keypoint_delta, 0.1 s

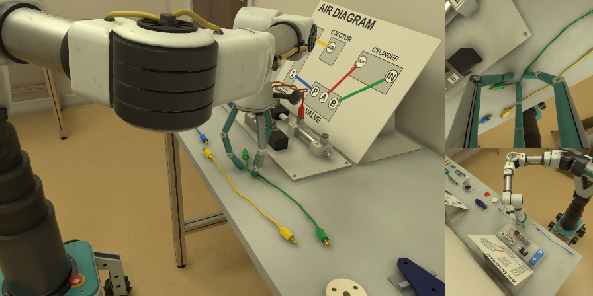R 60 481 708, 0 100 0, -68 0 -73, 26, tips 0 -20 200, 16 10 199, -17 10 199. Base. Camera 494, 0 52 85, 100 0 0

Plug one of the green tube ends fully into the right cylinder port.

R500500500505500505495500495t500498500i504502500m497502500 B500500500
